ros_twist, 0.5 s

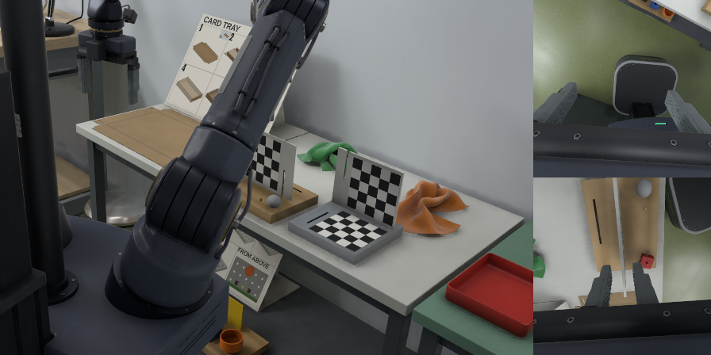R 556 -72 186, 0 0 -100, -94 33 0, 25. L 384 205 230, 0 0 -100, 0 -100 0, 110. Camera -617 -612 660, 82 37 -43, 44 -90 7

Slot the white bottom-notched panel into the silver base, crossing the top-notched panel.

right_twist: {linear: {x: 0.000, y: 0.003, z: -0.004}, angular: {x: 0.00, y: 0.00, z: 0.00}}
right_gripper: {position: 0.025}
left_twist: {linear: {x: 0.000, y: 0.000, z: 0.000}, angular: {x: 0.00, y: 0.00, z: 0.00}}
left_gripper: {position: 0.110}
